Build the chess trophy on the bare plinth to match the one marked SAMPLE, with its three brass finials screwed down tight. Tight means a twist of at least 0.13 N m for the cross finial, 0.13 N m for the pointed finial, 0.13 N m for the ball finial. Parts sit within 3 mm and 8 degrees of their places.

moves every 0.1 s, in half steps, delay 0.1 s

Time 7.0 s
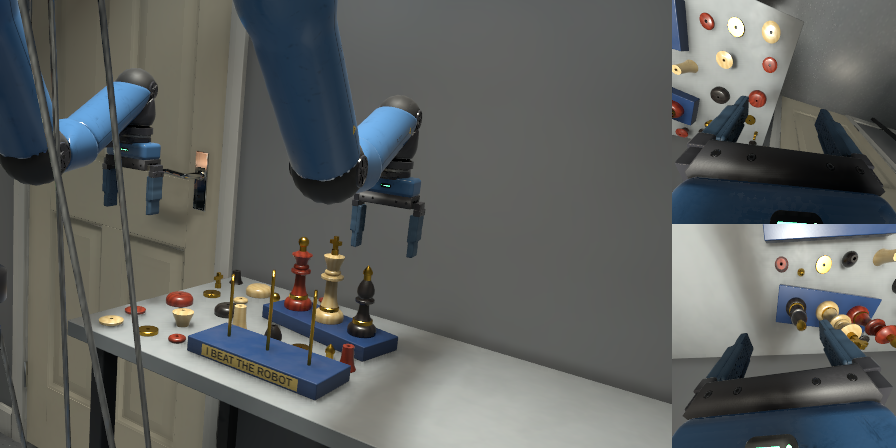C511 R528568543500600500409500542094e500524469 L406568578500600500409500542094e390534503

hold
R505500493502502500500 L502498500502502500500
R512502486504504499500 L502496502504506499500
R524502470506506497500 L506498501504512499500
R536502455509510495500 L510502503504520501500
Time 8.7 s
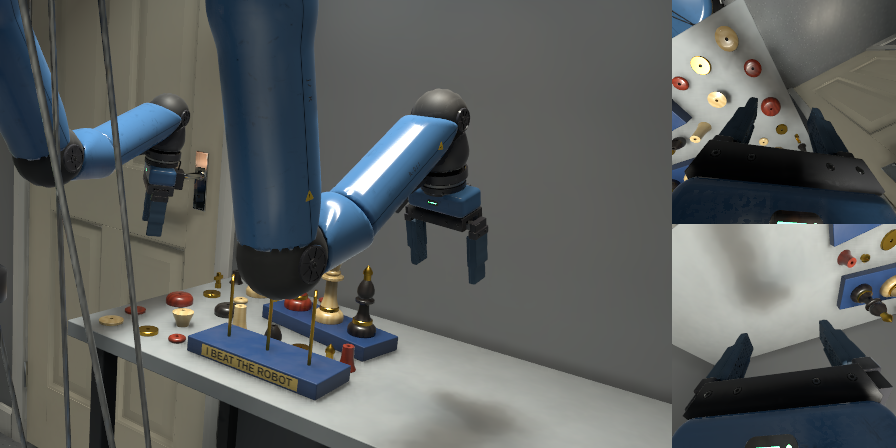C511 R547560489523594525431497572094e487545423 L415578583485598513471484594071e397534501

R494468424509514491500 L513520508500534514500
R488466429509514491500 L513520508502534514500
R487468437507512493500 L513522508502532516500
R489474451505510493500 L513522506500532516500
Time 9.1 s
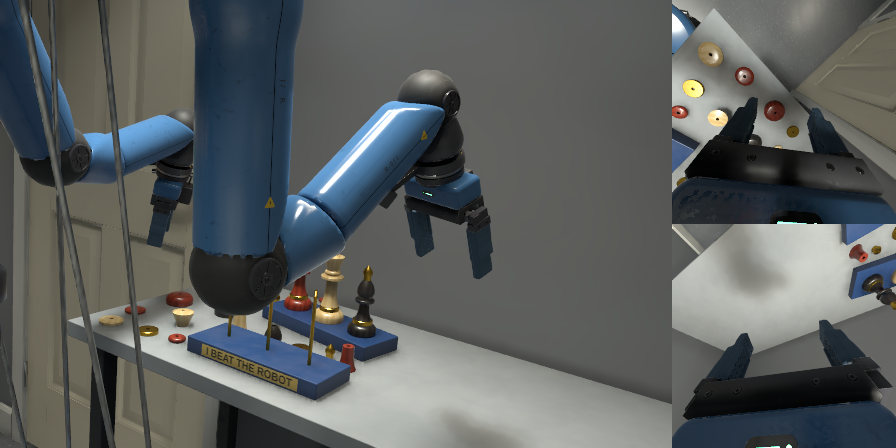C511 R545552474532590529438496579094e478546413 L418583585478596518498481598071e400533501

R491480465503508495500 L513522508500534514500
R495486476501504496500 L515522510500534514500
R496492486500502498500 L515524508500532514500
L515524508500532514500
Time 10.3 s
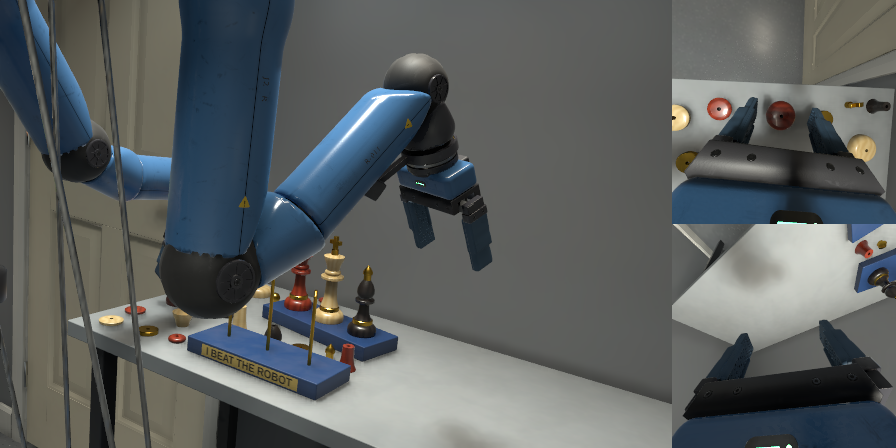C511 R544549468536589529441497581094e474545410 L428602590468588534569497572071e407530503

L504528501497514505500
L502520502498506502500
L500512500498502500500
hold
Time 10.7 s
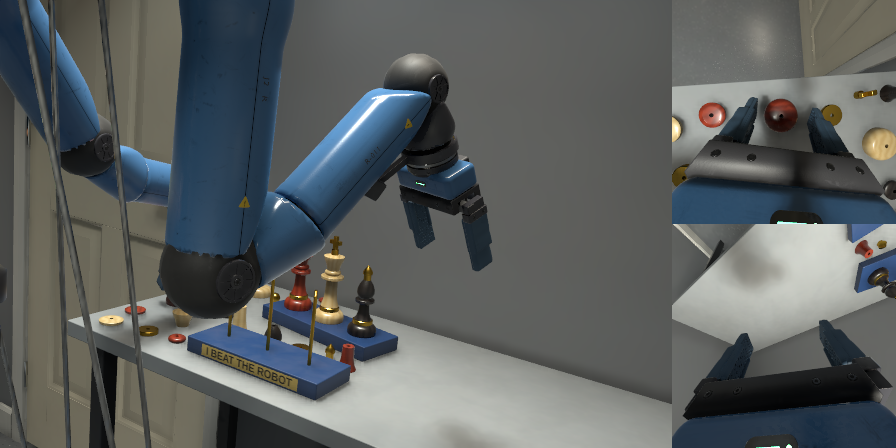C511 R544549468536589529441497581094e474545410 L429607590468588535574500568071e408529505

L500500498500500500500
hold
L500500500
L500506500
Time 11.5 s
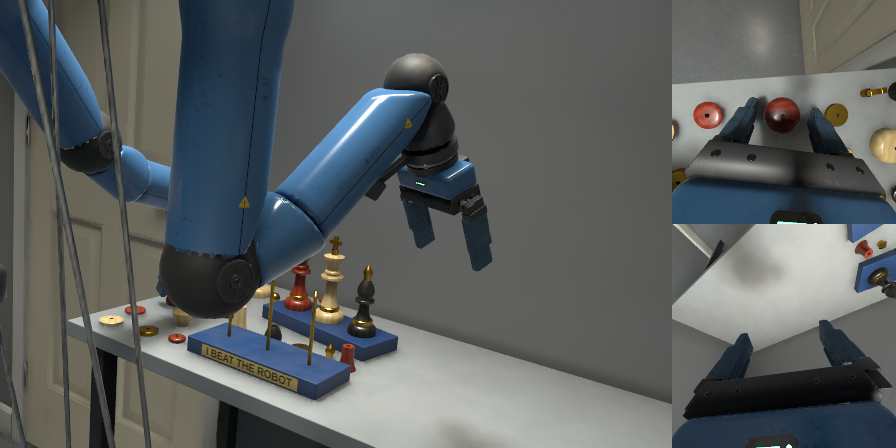C511 R544549468536589529441497581094e474545410 L429612590468588534574500568071e410527507

L500518500500500500460
L500508500500500500460
L500504498500500500460
hold
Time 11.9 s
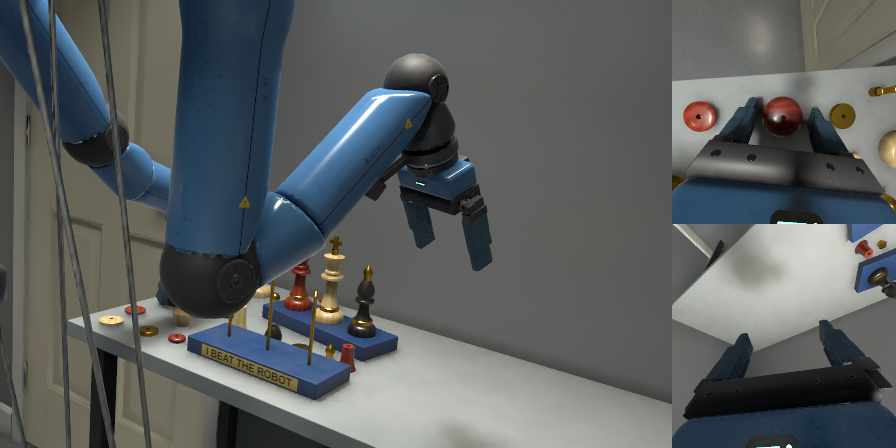C511 R544549468535589529441497581094e474545410 L428614590468588534574500568060e411525509

L500500500500500500460
L500500500500500500490
L500500500500500500490
L500500500500500500490
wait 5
L500488500
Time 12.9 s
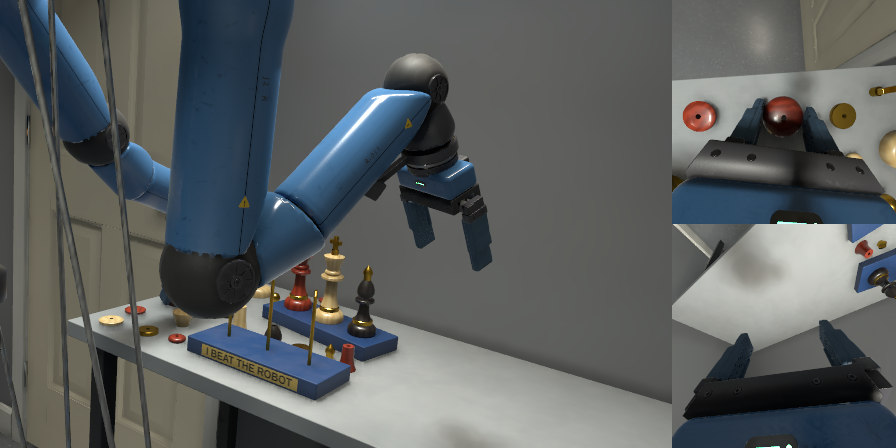C511 R544549468536589529441497581094e474545410 L429615590468588534574500568055e411525509

L502472498
L509448489500504500500
R500498498 L517428477500510500500
L531420459500516500500
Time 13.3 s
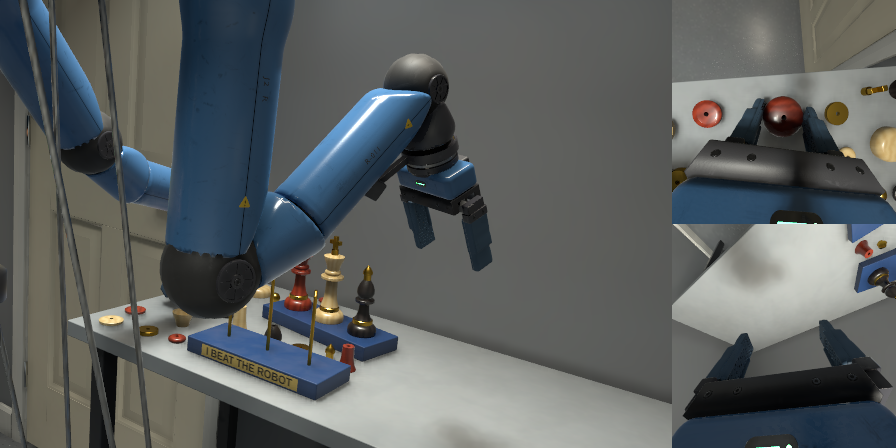C511 R544549468535589529441497581094e474545410 L429608589469588535575500567055e408529504

L543420446500520500500
L550424439500524502500
L554430434500526502500
L557436432500528500500
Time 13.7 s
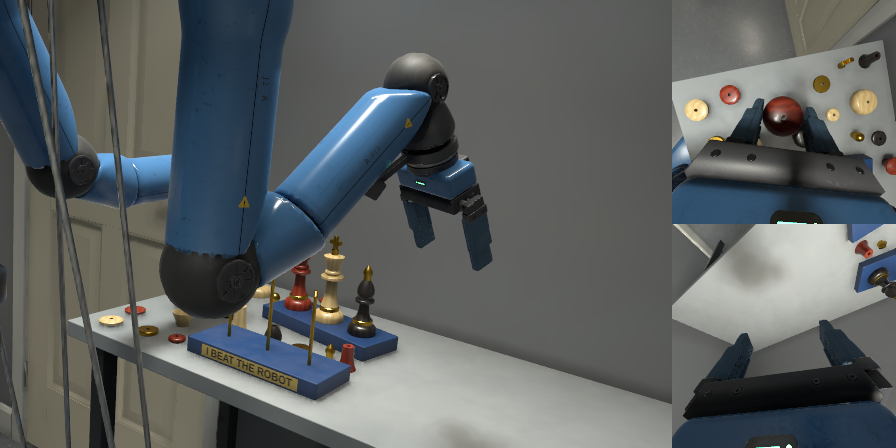C511 R544549468536589529441497581094e474545410 L438591578475588539584500555055e405537491

R500500500 L559438429500528500500
L561440427498528500500
L560444425498530500500
L562448423500530500500
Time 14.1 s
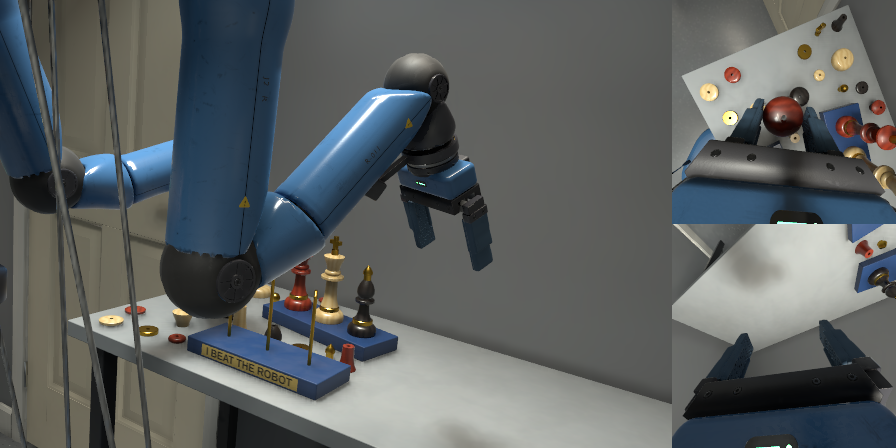C511 R544549468536589529441497581094e474545410 L452575561485588544594500533055e404540480

L564452423500530500500
L563456427500530500500
L557464432498528500500
L548478441498522500500
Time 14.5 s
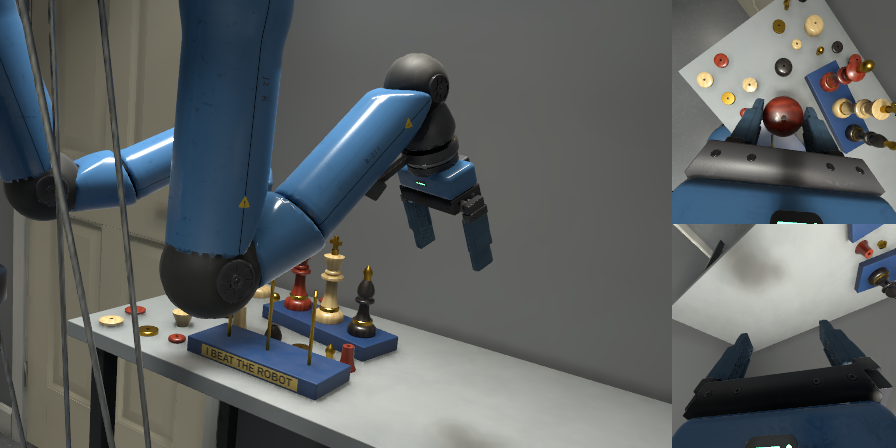C511 R544549468536589529441497581094e474545410 L466565544495588547599500511055e406541475

L540488452500518500500
L526500468500512500500
L512508484500506500500
L505506495
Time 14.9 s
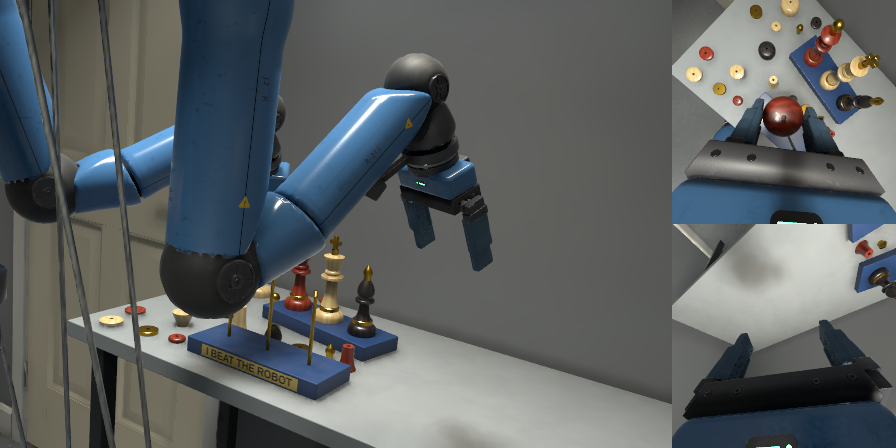C511 R544549468535589529441497581094e474545410 L473563535500588547600500500055e407541473

hold
L500500500
hold
B500500499
B500503492
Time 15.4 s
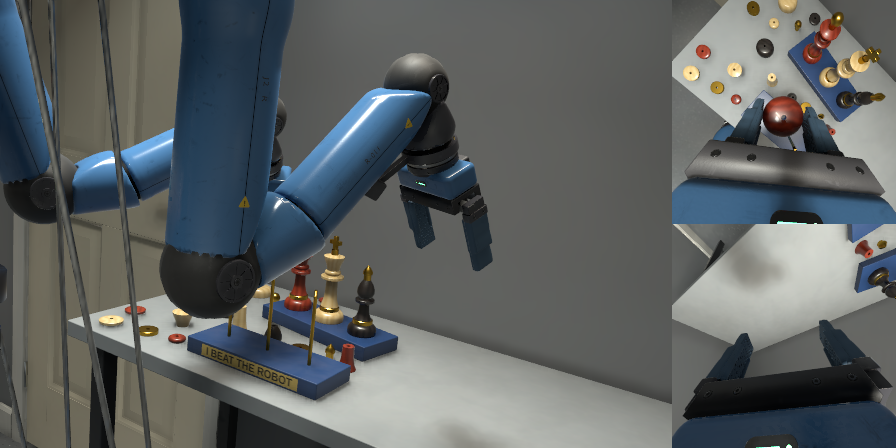C511 R544549468536589529441497581094e474545410 L473564535501588547600500499055e407541473

B499508480
B499513466
B499517453
B499521443
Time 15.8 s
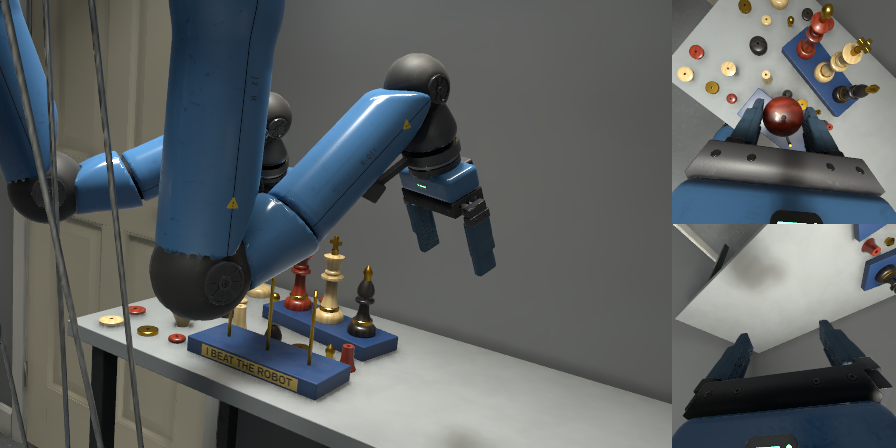C511 R544549459538589526448497585094e468545407 L479564532504588547600500491055e407541476

B498524435
B498526429
B499526428
B499526430
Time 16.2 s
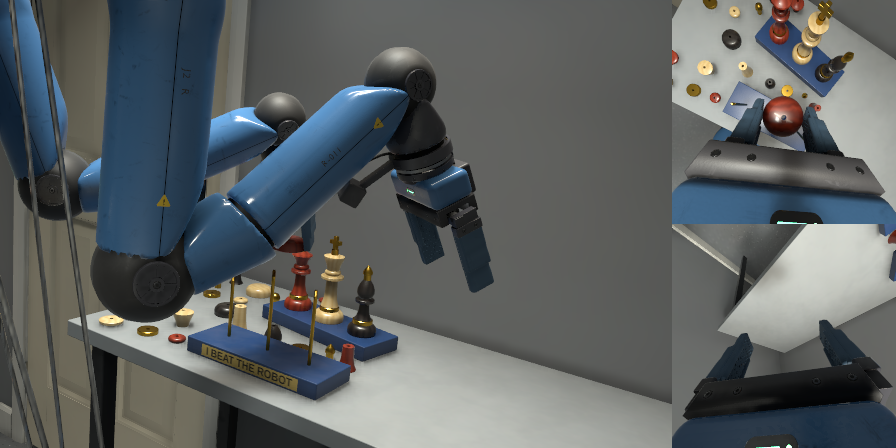C511 R540549441542589519464497593094e458545403 L489564524512588545597500474055e409541481

B499524435
B499521442
B499517452
B499513465
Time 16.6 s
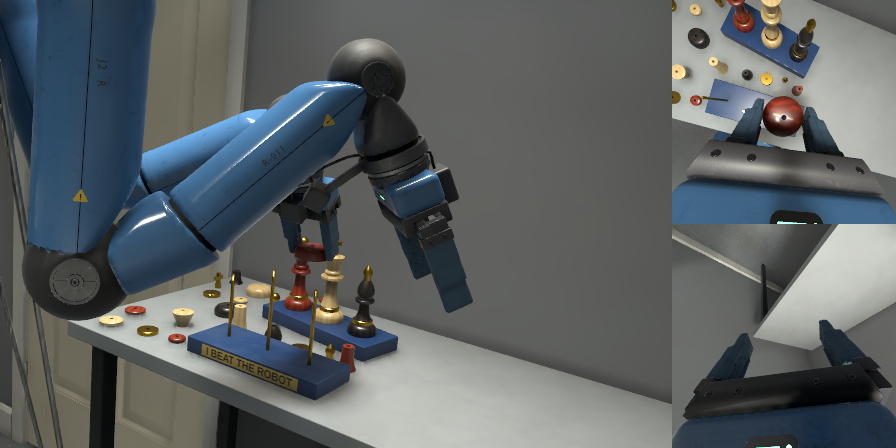C511 R532549422545589511483497598094e444545401 L498564513521588542590500455055e412541486

B499507479
hold
hold
hold
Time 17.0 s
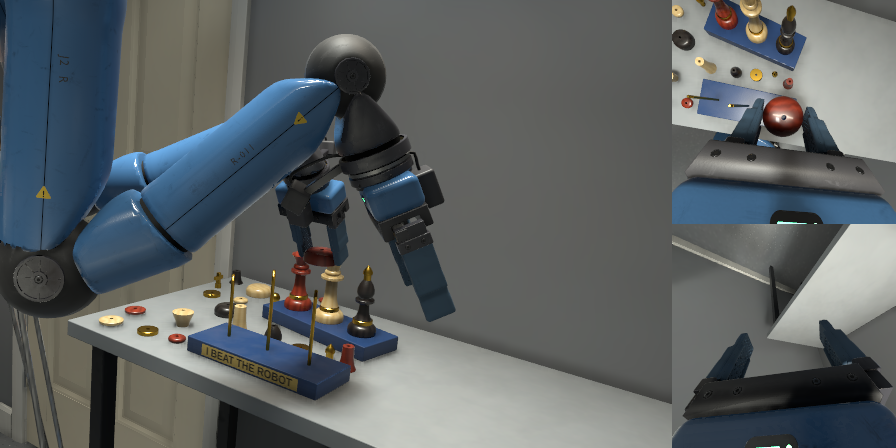C511 R529549415545589507490497599094e440545400 L502564508524588540586500449055e413541488

hold
hold
L498508502500502500500
L498518502500506500500
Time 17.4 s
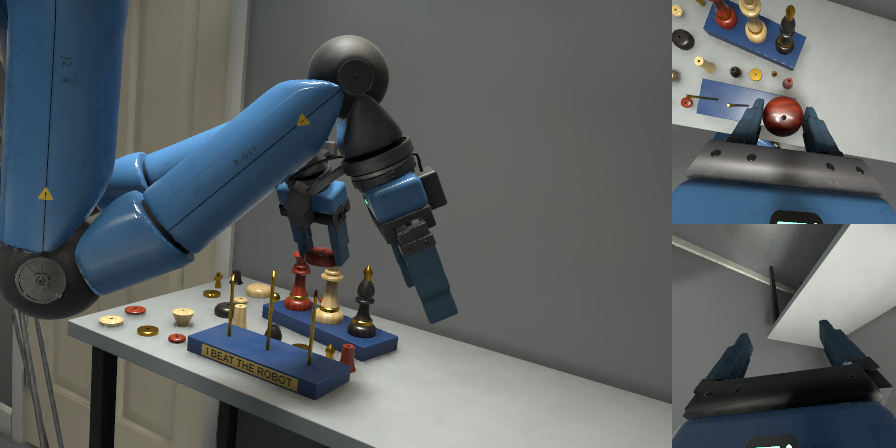C511 R529549415545589507490497599094e440545400 L502564508524588540586500449055e413541488

L496532501500508500500
L496540501500510500500
L496534503
L498520502500504500500
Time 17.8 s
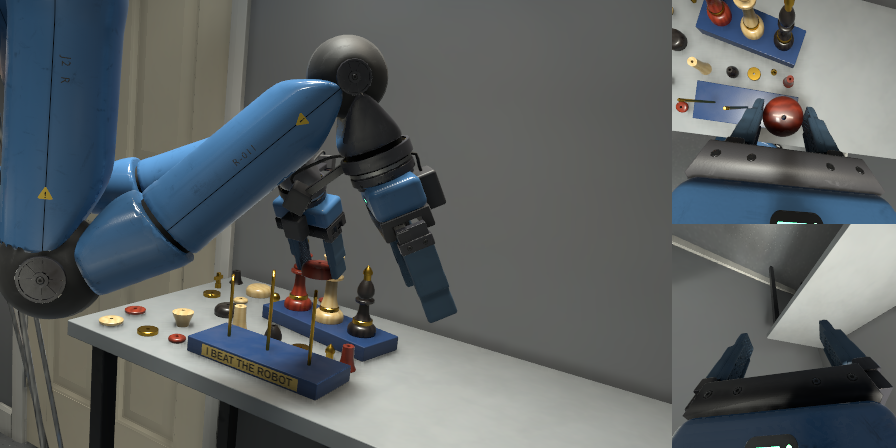C511 R529549415545589507490497599094e440545400 L501572509526588539583500444055e409542489

L500510500
L500506500
hold
hold
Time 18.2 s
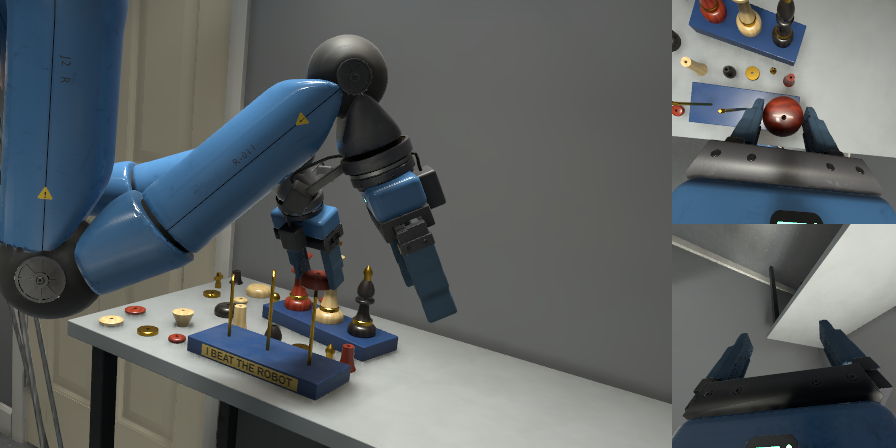C511 R529549415545589507490497599094e440545400 L501574509527588539582500443055e408542489

hold
L497500496
L497502494
L497502494
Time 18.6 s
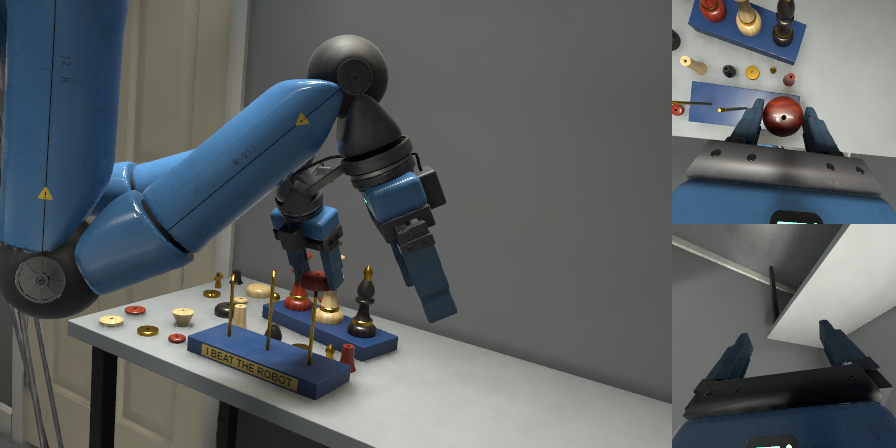C511 R529549415545589507490497599094e440545400 L501574508527588539582500443055e408543489

L500504498
L500506500
L500508500
L500508500
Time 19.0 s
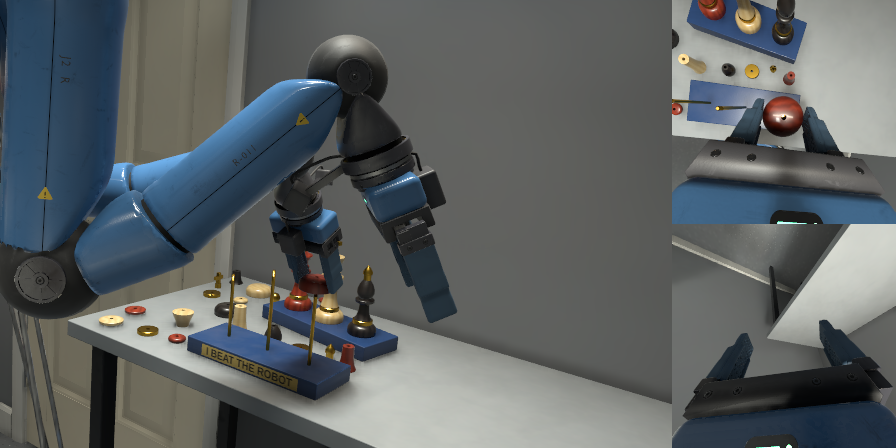C511 R529549415545589507490497599094e440545400 L501575508527588539582500443055e408543488

L500506500
hold
hold
hold
L500508500
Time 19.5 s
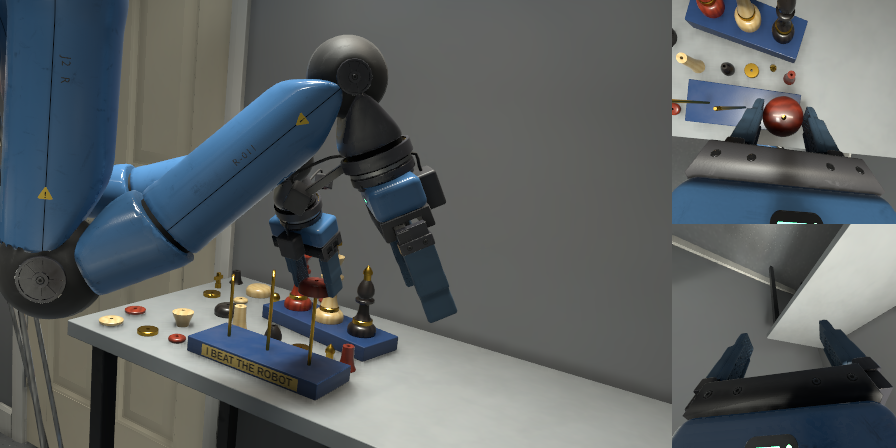C511 R529549415545589507490497599094e440545400 L501577508527588539582500443055e407543488

L500522500
L500540500
L500554498
L498560498
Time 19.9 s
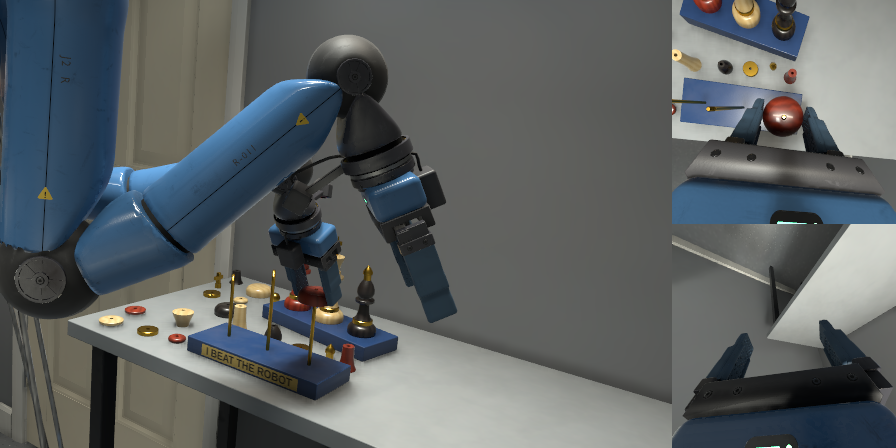C511 R529549415545589507490497599094e440545400 L501583508526588539582500443055e406543488

L498562500
L500564500
L500562500
L498554500
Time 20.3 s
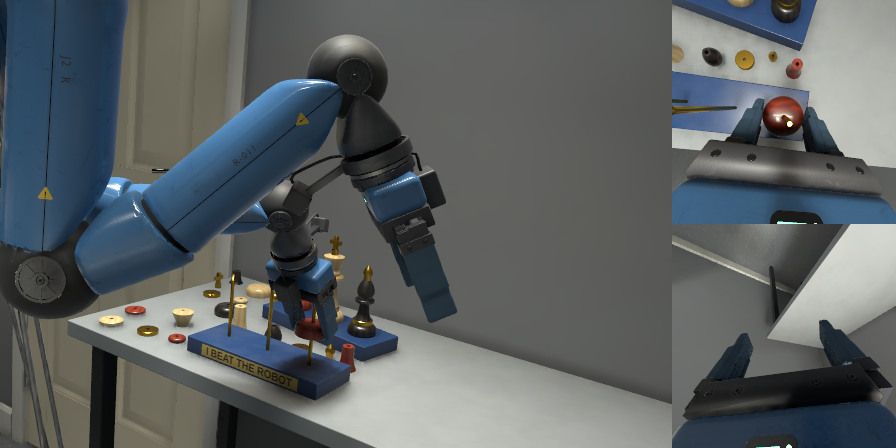C511 R529549415545589507490497599094e440545400 L501598508526588539582500443055e406543489

L498544500
L500530498
L500518498500500500513
L500508500
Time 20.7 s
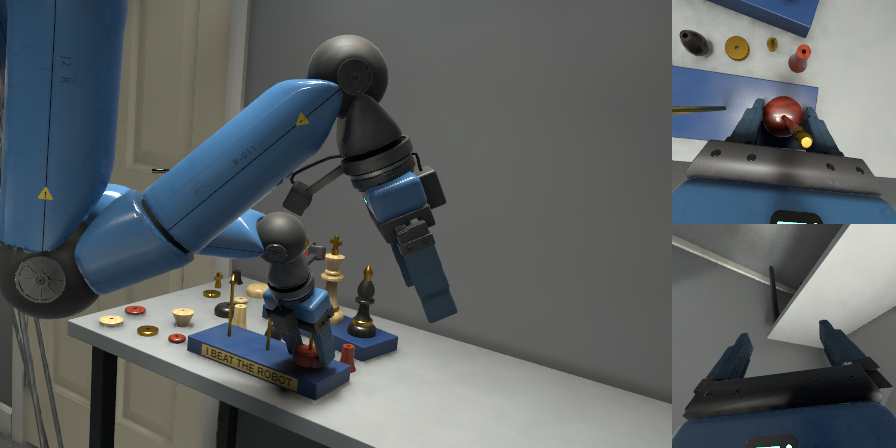C511 R529549415545589507490497599094e440545400 L501606508527588539582500443055e406543488

hold
hold
hold
L500500500
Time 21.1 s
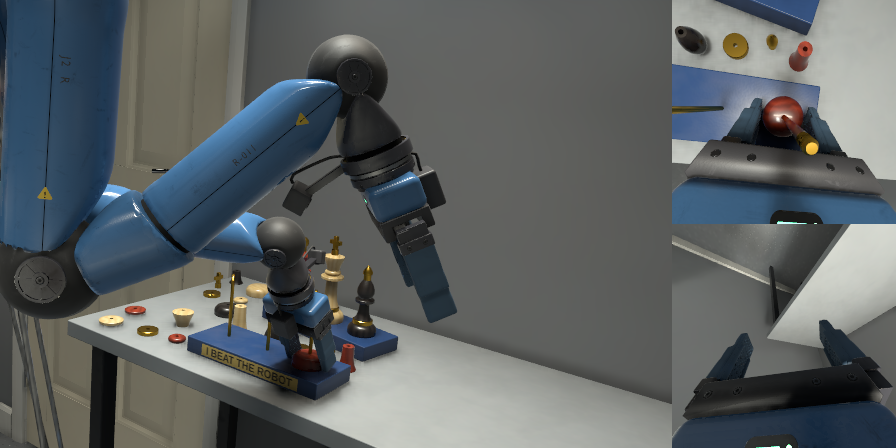C511 R529549415545589507490497599094e440545400 L501607508527588539582500443067e406543488

hold
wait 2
L500486500
L500470500
L498450500
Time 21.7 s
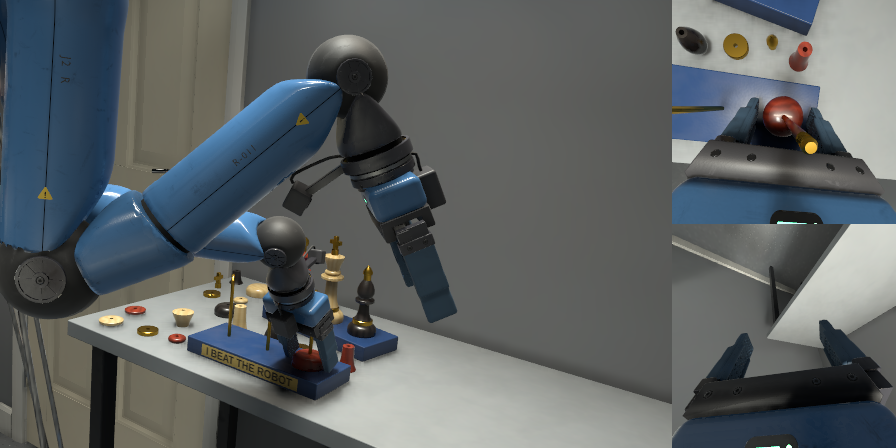C511 R529549415545589507490497599094e440545400 L501606508527588539582500443068e406543489

L498428500
L498408502
L497398505
L492396515500498500500
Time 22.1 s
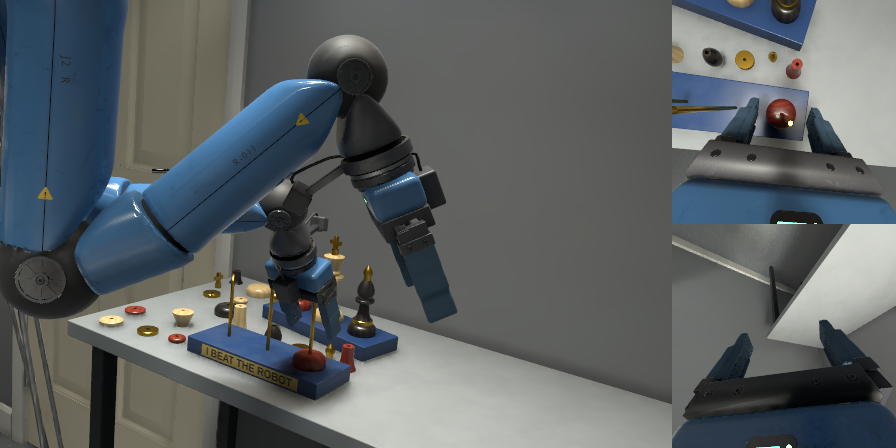C511 R529549415545589507490497599094e440545400 L500588508527588539582500443068e405543489

L484402530500496500500
L473416550500494500500
L461434568500492500500
L453456583500490502500
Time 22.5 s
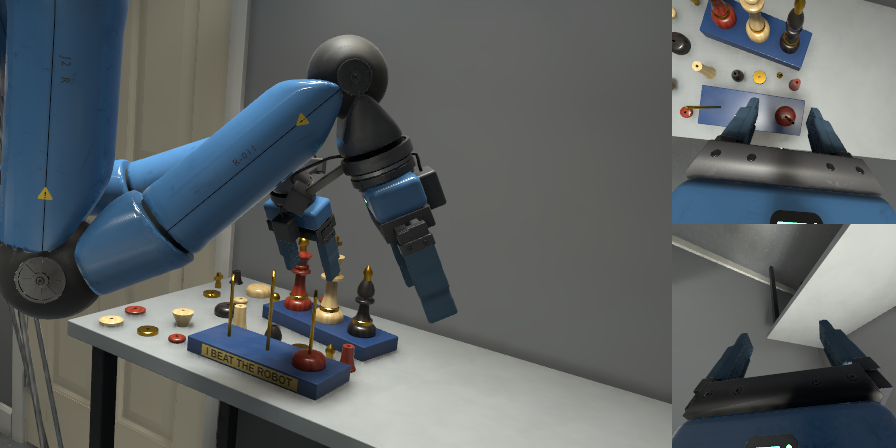C511 R529549415545589508490497599094e440545400 L497570515527588539583499445068e406543490

L448478594500490502500
L447496596502488500500
L448508594502488500485
L448520592500490502500
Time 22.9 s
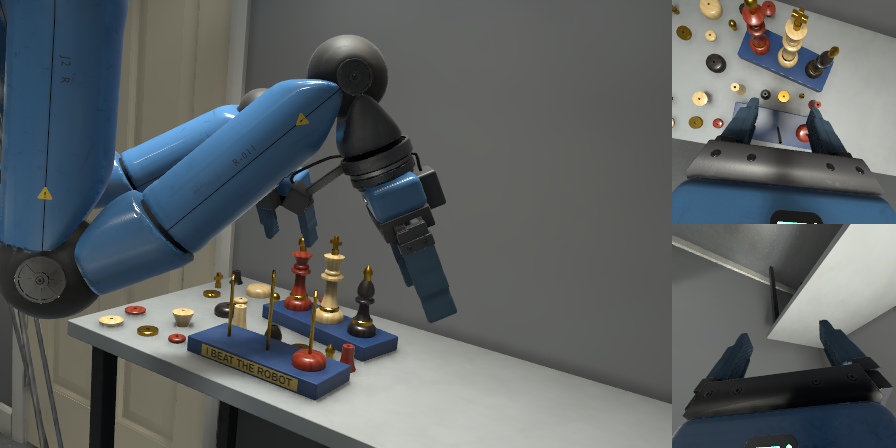C511 R529549415545589508490497599094e440545400 L486564534523588541587499451068e401544493

L448526592500490500500
L448534590502490500500
L450538590502490500500
L451542587502490500500
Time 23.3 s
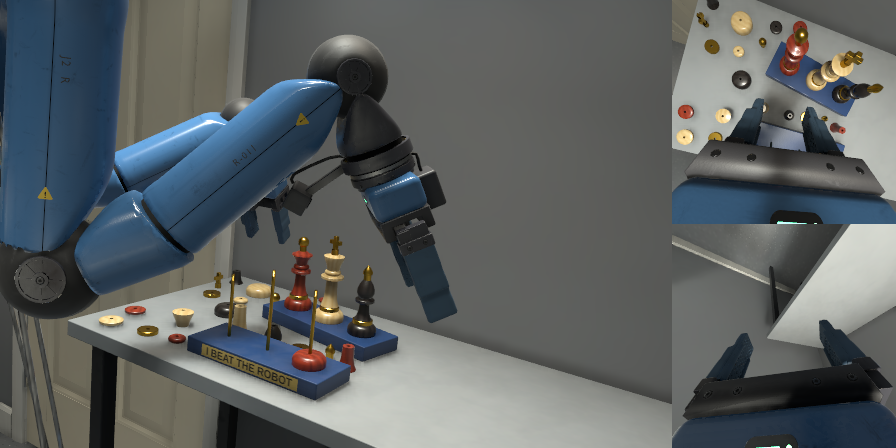C511 R529549415545589508490497599094e440545400 L473570557520588542591499459053e395545496

L451544585502490500500
L451546583500490500500
L453550583500490500500
L453552583502490502500
